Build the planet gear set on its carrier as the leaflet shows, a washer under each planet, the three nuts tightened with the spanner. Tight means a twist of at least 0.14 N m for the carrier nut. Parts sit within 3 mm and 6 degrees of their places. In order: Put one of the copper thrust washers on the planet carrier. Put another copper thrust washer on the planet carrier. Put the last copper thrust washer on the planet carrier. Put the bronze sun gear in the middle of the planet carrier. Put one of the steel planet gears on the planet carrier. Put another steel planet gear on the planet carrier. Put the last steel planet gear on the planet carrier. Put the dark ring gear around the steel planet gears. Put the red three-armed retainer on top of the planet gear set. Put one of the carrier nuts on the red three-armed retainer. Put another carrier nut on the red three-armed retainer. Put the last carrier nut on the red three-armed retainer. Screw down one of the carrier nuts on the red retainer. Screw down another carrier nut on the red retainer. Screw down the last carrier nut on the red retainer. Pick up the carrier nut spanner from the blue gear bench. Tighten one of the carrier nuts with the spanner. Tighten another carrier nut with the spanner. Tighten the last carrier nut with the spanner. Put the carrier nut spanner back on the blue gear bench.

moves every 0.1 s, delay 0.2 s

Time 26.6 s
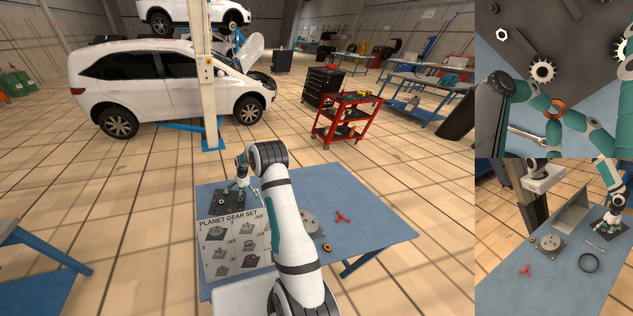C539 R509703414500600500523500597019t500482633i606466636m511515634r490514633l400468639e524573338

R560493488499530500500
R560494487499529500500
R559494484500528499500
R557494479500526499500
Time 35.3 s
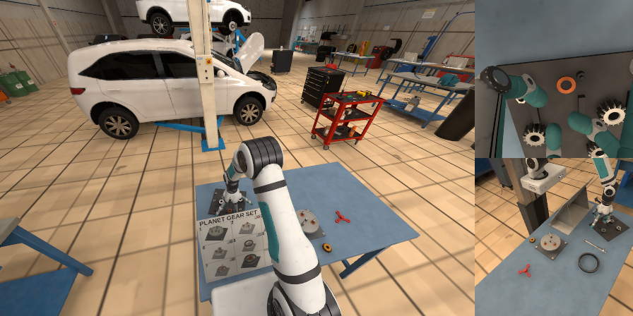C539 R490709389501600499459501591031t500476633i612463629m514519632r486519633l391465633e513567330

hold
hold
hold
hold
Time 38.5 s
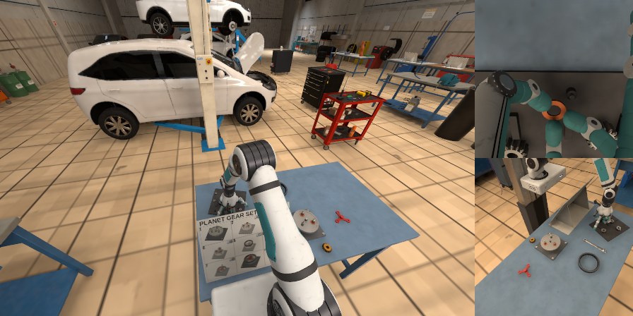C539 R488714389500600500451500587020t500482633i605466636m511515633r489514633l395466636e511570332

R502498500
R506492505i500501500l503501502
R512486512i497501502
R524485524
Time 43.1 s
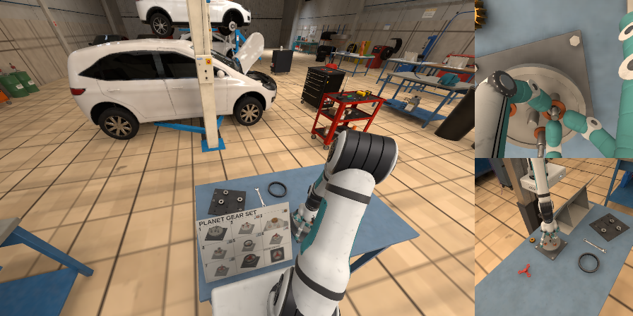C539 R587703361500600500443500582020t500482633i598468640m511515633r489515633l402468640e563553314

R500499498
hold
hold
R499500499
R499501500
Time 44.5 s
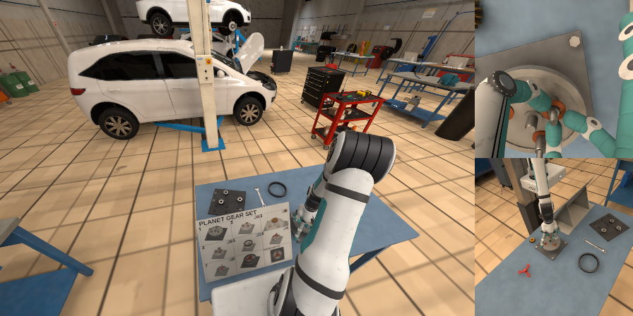C539 R587704361500600500443500582020t500482633i598468640m511515633r489515633l402468640e563553315

R500507498
R500506499m499499499
Rt500501500m500499500r500499500
Rt500499500m501500500r500501500
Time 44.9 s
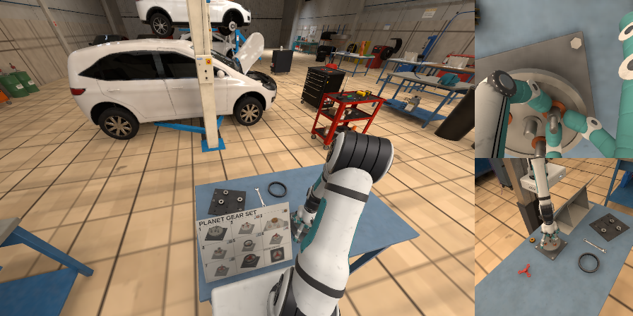C539 R587707361500600500443500582020t500483632i598468640m511515633r489515633l402468640e564555316

Rm501501500
Rt500498500r499501500
Rt500498500m501502500r499501500
Rt500497500m502503500r498503500
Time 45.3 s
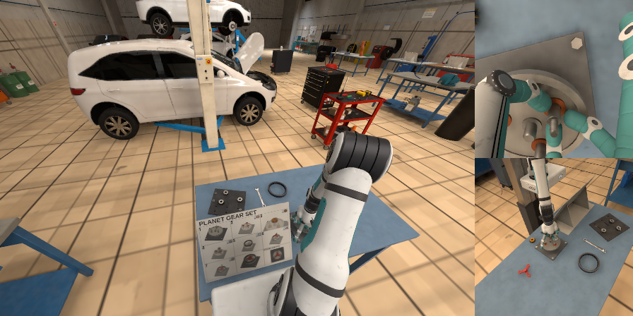C539 R587707361500600500443500582022t500481632i598468640m512516633r489516633l401468640e564555317

Rt500496500i505499497m503504500r497504500l496499498
Ri509497493m502503500l495498496
Ri511497492l489496492
R500498499t500499500i509497493l491497492
R500491499i506498495r500500499l493498494
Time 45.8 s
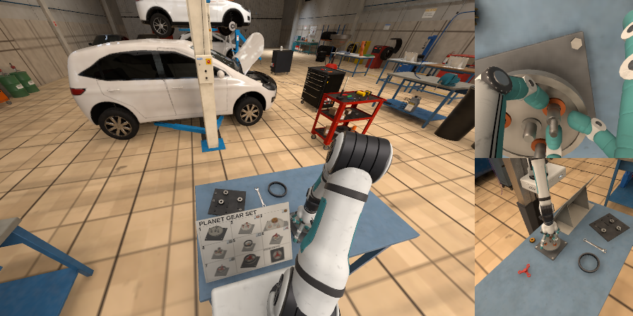C539 R587707361500600500443500582031t500477632i604466636m514519633r486519633l397466637e564555317

R500484499i503499497l496499497
R500480499
R500480500
R500485499i503499497
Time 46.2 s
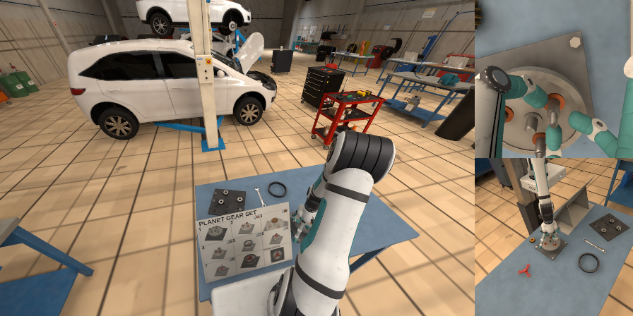C539 R587704361500600500443500582032t500477632i612464630m514519633r486519633l388464630e563553315

R500490499
Ri503499497
hold
hold
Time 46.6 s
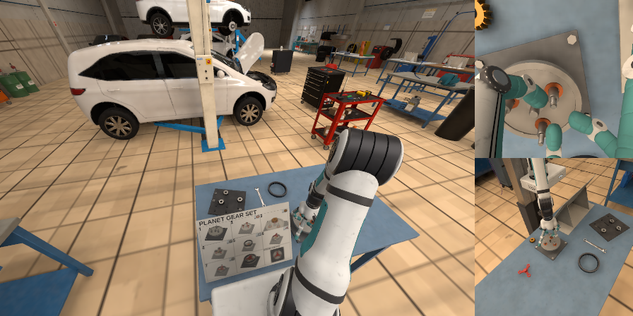C539 R587697361500600500443500582032t500477632i612464630m514519633r486519632l387463629e561549311

R500492499
R500485499
R500486498
R500490499
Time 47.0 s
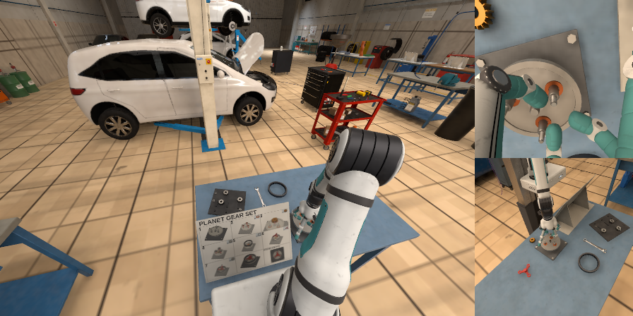C539 R587696361500600500443500582032t500477632i612464630m514519633r486519632l387463629e560549310

hold
hold
hold
R500499499t500497503m501502502r498502503
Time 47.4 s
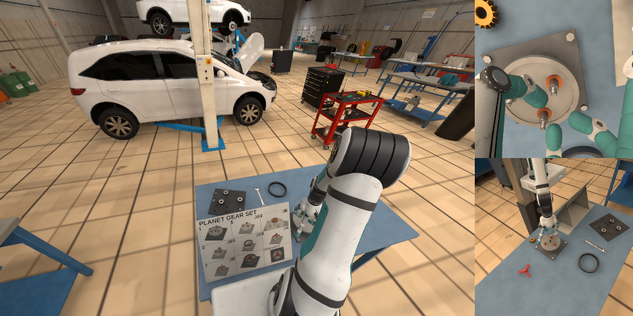C539 R587692361500600500443500582032t500477632i612464630m514519633r486519632l387463629e559547307

Rt500483512m510513511r490513512
Rt500463516m524533516r476533517
Rt500446511m530541512r470541512
Rt500457503m526536503r474536502
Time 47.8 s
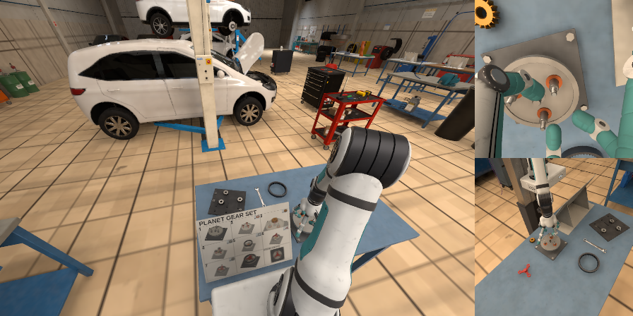C539 R587692361500600500443500582068t500458645i612464630m525534645r475534645l387463629e559547307

Rt500472497m516522497r483523496
Rt500488497m509512496r491512496
Rm504506498r496506498
hold
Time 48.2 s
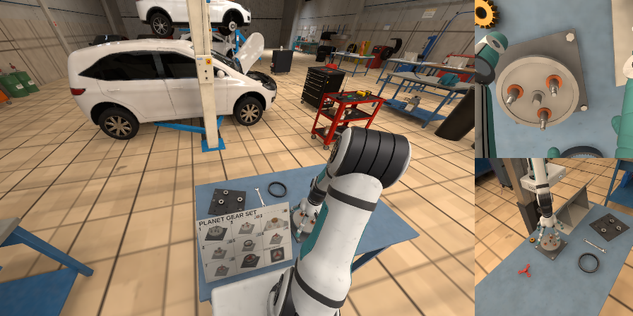C539 R587692361500600500443500582155t500413648i612464630m550569648r450569648l387463629e559547307

R501499498
R506495493
R511491487t500502500i501500499m499499500r501498500
R513494486500501500500i502499498m499498500
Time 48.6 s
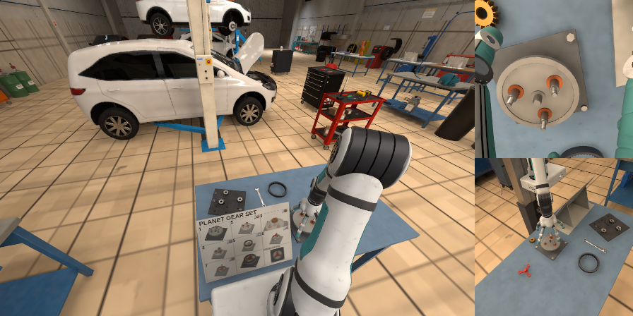C539 R588691360500600500443500582158t500410646i612464630m553573646r447573646l387463629e559547307

R512498489500502500500t500502500i501500499m499499500r501499500
R509501492500503500500t500504500m498497500r503497500
R507501494500504500500t500506500m496495500r504496500
R506502494500504500500r503496500
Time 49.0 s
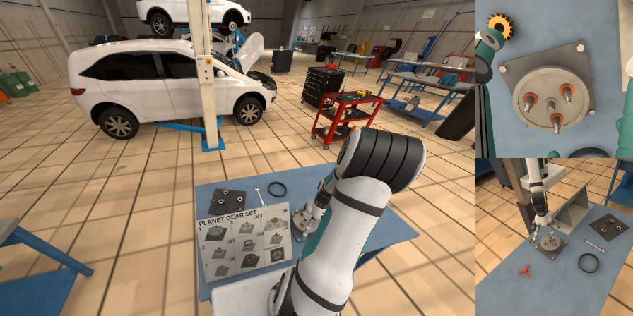C539 R593689356500600500445500583158t500413646i612464630m552571647r448571646l387463629e560545304

R506502493500504500500t500504500m497496500r503495500
R507502493500505500500t500506500m497495500r504494500
R507501493500505500500t500508500m497496500
R508501492500504500500t500509500m496494500r504495500
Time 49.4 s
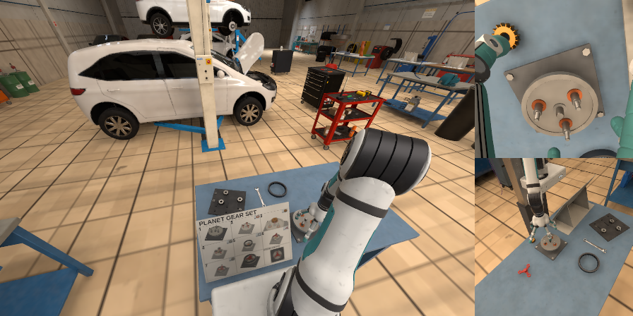C539 R596691353500600500450500587144t500420647i612464630m547565647r453565647l387463629e562546303

R508502492500504499500t500507500m495493500r503495500
R508502492500505499500t500506500m494492500r505493500
R509502492500505500500t500506500m494491500r506492500
R509503491500504500500t500506500m493491500r506492500
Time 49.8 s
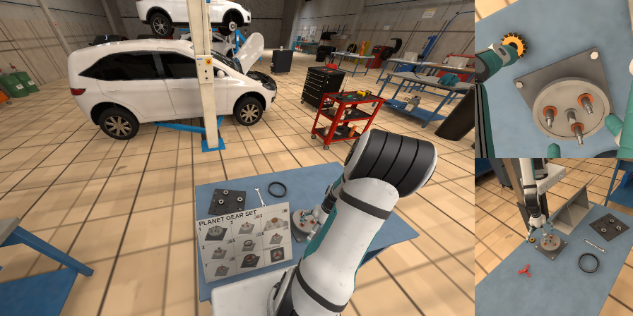C539 R599692350500600500456500590126t500430647i612464630m542557647r458558647l387463629e564546302

R508503491500504500500t500506500m493491500r506491500
R508503492500505500500t500506500m493491500r507491500
R508504492500505500500t500507500m497496500r507491500
R507504492500505500500t500507500m497496500r507491500
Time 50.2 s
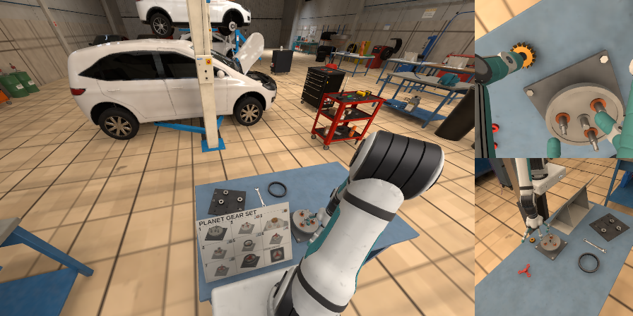C539 R604693346500600500464500593100t500439647i612464630m533545647r466546646l387463629e567547301

R506503493500504500500t500508500m497495500r503496500
R506503494500504500500t500509500m495492500r503496500
R506503494500505500500t500510500m494491500r503495500
R506504494499505499500t500510500m493491500r505493500
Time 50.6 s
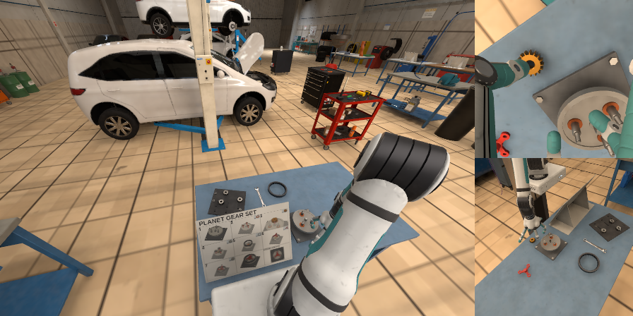C539 R606695344500600500469500595085t500447647i612464630m530541647r472539647l387463629e568547301

R506505494500504499500t500510500m496496500r506491500
R508508492500503500500t500505500m496496500r503496500
R511512490t500505500m497496500r503496500
R511520490t500502499m499498499r501499499
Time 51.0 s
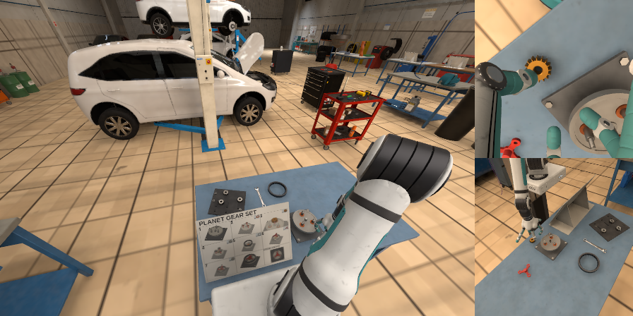C539 R609697341500600500476500597063t500460647i612464630m523532647r477531647l387463629e571548301

R509526491t500505499i496501503m498496499r503496499l502501502
R506522494t500502500i500500499m500499500r501499500l500500499
R503514496t500501500i501500499m499498500l500500499
R501506497t500499501i503499498m500500501
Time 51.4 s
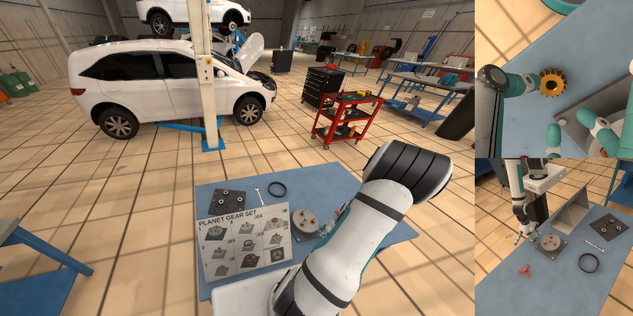C539 R614707337500600500476500597054t500464646i610464631m520528646r479528646l388464630e578553304

Rt500501500m499499500r501499500l499500499
Rt500501500m500501500r500500501l500500501
hold
R499500499l500499500
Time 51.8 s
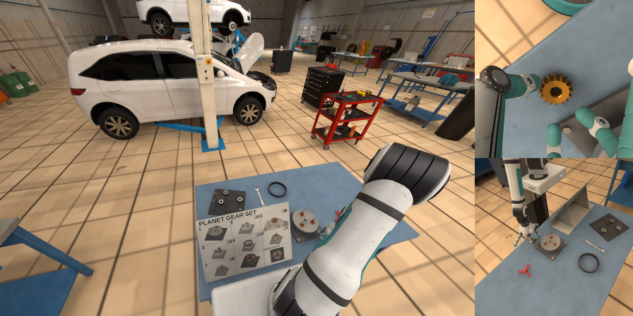C539 R614709337500600500476500597053t500465646i613463629m520528647r480528646l388464629e580556306

R498505498l500499500
R496511497r500500499l500500499
R497514498l499500499
R498513499
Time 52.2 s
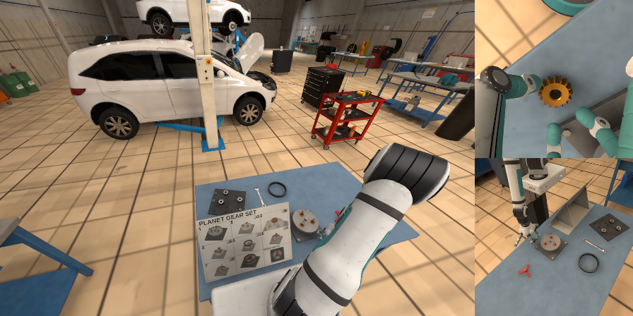C539 R614711336500600500476500597054t500465646i613464629m520528647r479529647l388463630e581556306

R499510499
R499506499
R499503499
hold
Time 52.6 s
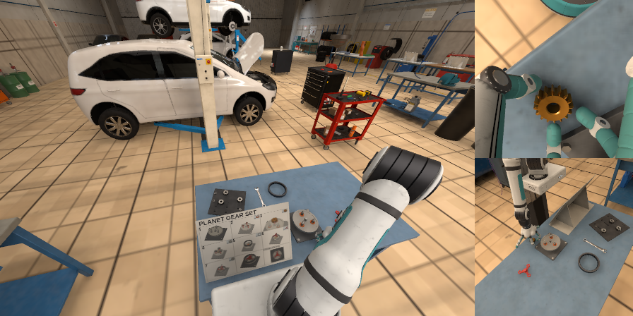C539 R613716336500600500476500597054t500465646i613464629m520528647r479529646l387463629e583560309

hold
Rt500501500m499499500r500499500
Rt500504500m497496500r502497500
Rt500504500
Rt500504500m497496500r503497500
Rt500504500m497496500r503497500
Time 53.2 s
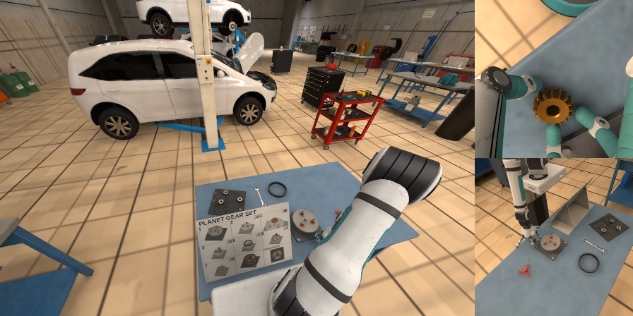C539 R613717336500600500476500597051t500467646i613464629m519527647r480528646l387463629e584560309

Rt500504500m497496500r503497500
Rt500504500m497495500r502496500
Rt500501500m499498499r500499500
Rt500505497i498500501m497495497r502496498l503501503
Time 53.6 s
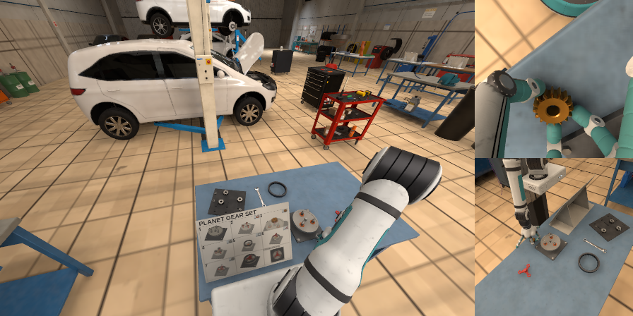C539 R613717336500600500476500597042t500472647i613464629m516523647r483524647l387463629e584560309

Rt500509495i495501504m495492495r505494496l506502505
R500499499t500511495i494502505m494492495r506493496l506502505
R500493500i494502505m494492496l506502505
R500487500i494502505l506502505
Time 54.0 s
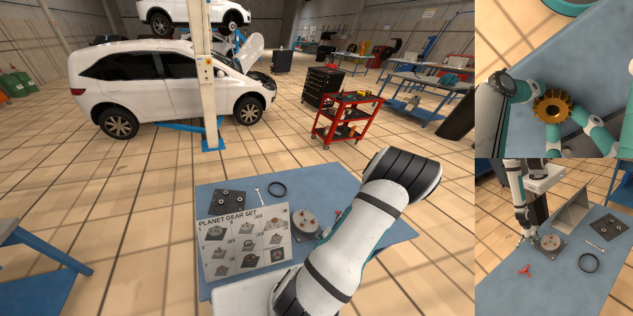C539 R613717336500600500476500597039t500473646i609464632m516522646r483523646l391464633e584560309

R499487499i494502505l506502505
R499490499i494502504l506502504
R499494499i494502504r506494497l506502504
Ri494502504l505502503
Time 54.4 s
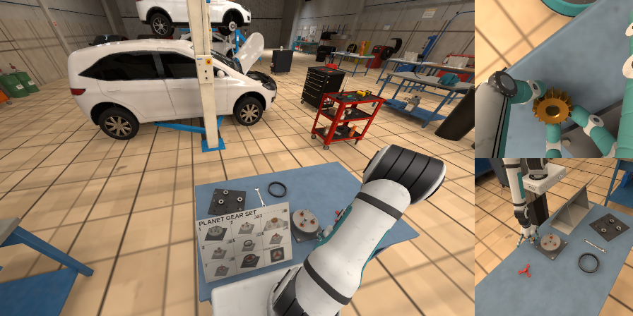C539 R613713336500600500476500597039t500473646i603466637m516522646r483523646l397466638e582558307

Ri493502504l506502503
hold
R500498500l505502502
R498489502i497501501l505502502
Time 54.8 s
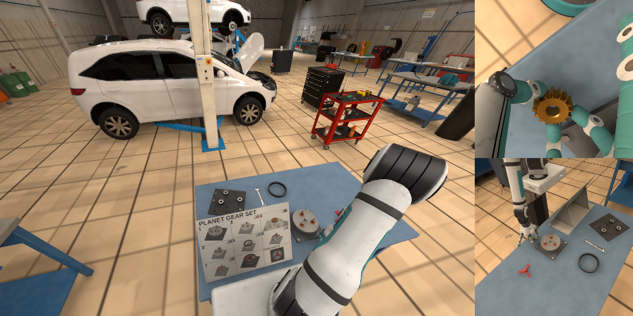C539 R613712336500600500476500597039t500473646i596469642m516522646r483523646l404469642e581557307

R496478506
R494470509i497501501
R492467512500499500500
R491474512500494500500
